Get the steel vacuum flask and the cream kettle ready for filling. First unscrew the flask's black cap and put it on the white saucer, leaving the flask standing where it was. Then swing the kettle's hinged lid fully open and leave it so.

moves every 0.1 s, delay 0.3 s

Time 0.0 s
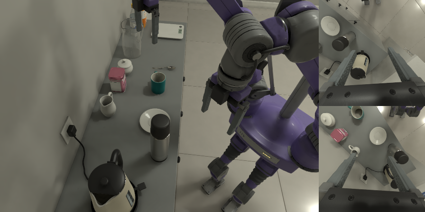C551 R490619421499600500563500422080e571610426 L540624335501600500563499422080e620615352

hold
L500501500
R500501498500501500500 L499502500500500501500
R501501496500503500500 L499503501500501502500
R502501494500505500500 L498504502500502502500
R502502492500507500500 L498506502500503503500
R502504490500509500500 L497508502499503504500
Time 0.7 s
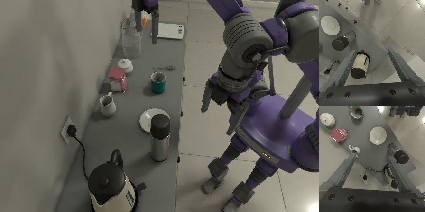C551 R490619420499600500562500421080e571610426 L540625335500600500562500422080e621614352

R503505487500511500500 L497511503499503506500
R503505485500512500500 L497513504500504507500
R504505484500515500500 L497515504500505507500
R504506482500517500500 L496517504499506508500
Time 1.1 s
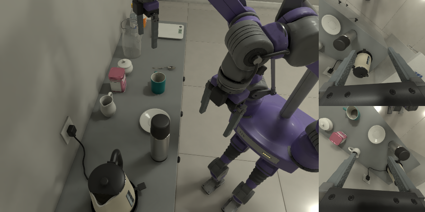C551 R491620416499600500552500414080e574609425 L539628336495600499559502419080e629610353

R504507481500518500500 L495519505499507509500
R504506482499518500500 L494519505499507509500
R504507482499519500500 L494518504499506509500
R504508481500519500500 L494518504499506510500
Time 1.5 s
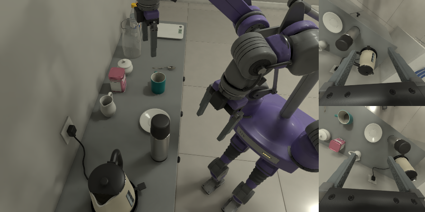C551 R494623408499600501527501404080e580607423 L537636338482598499550508414080e645604355

R504509481500519500500 L495518504500506510500
R504508482500519500500 L495518504500507509500
R503508483500519500500 L495518504499507509500
R503508483500519500500 L494518505499506509500
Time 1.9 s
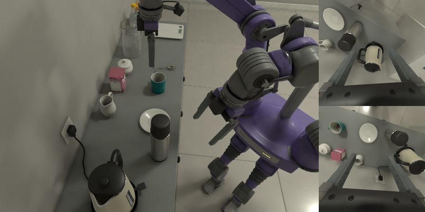C551 R496627400499600500499500400080e583606422 L534645340468595500540514410080e655602357

R504508484500519500500 L495518506499506509500
R504508485499519500500 L495518506499507510500
R504509485499519500500 L495518505499507510500
R503509485500519500500 L495519506499506509500
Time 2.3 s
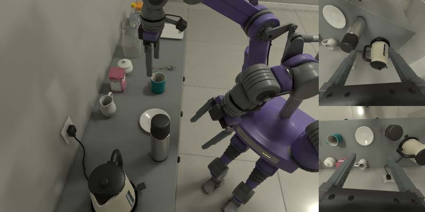C551 R498630393499600501470501405080e586605421 L532653342455589502529517406080e663602358

R502510485500519500500 L495520506500506509500
R502510486500519500500 L495520506500507509500
R503510486500519500500 L496518506499507509500
R504510487500519500500 L497517506499506509500
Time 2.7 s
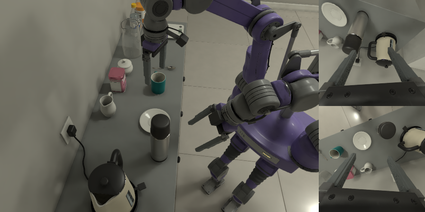C551 R499634386500600501444501417080e588605421 L529661345443582506517519403080e668602359

R504511488499519500500 L496518506499506509500
R503511488499519500500 L495518506499507509500
R502511488500519500500 L495518506499507509500
R502511489500519500500 L495518506500507509500
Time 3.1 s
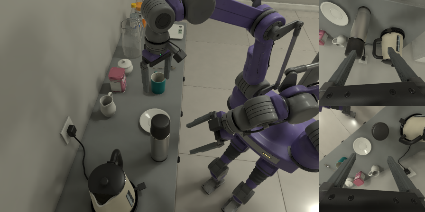C551 R501638381500600501425501434080e589605421 L528668347434574510506519402080e670602359

R502511490500519500500 L495518506500507510500
R502511490500519500500 L496518506499506509500
R501512491500519500500 L497518505499506509500
R501512492500519500500 L497518505499507509500
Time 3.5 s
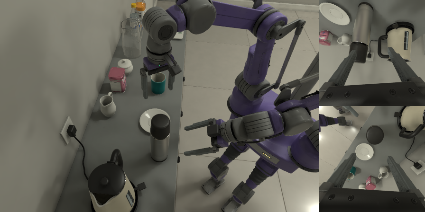C551 R502644376500600501407500462080e590604421 L525677350424563518492517402080e667601359

R502512492500519500500 L496518505499507509500
R502512492500519500500 L496519506499506509500
R501513493500519500500 L496519506499506509500
R501513494500519500500 L496519506499507509500
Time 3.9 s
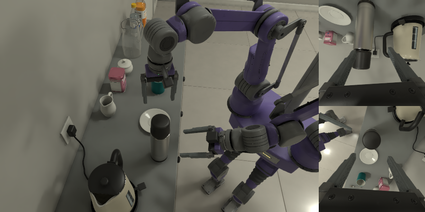C551 R503649372500600501400500490080e591604420 L524685352418552524480513403080e660602358

R502513494500518500500 L496518506499507509500
R501513495500518500500 L497516506499506509500
R501512496500517500500 L498514505500506508500
R501510496500515500500 L497513505500506507500
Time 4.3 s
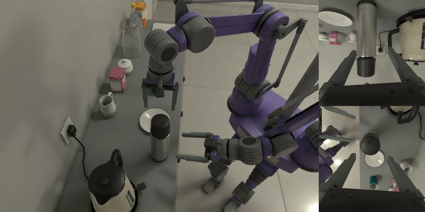C551 R504654369500600501401500516080e591604420 L522692355415542530470509405080e651603355

R501509496500513500500 L497512504499505506500
R500508497500511500500 L498510503499504505500
R500507499500509500500 L499508503500503504500
R500505499500507500500 L499507503500502503500
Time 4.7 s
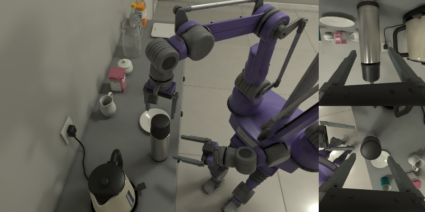C551 R504660367501600501409500541080e592604420 L521699357413531538461503408080e635607350

R501503499499505500500 L499505502499502502500
R501502499500503500500 L499503502
R500502500 L500502501500501501500
R500501500
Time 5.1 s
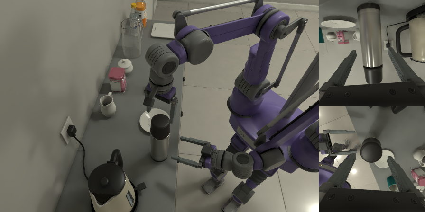C551 R504662366501600501414500551080e592604420 L520702358413527541457500410080e629610348

hold
hold
hold
R500501500 L498500501
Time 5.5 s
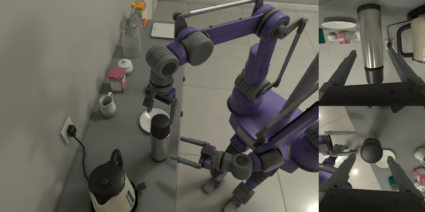C551 R504662366501600501415500552080e592604420 L520702358413526542457500410080e628611347

R500502500 L496501502
R500504500 L493502504
R500507500 L491503505
R501509500 L489504506
R501509499 L487504506
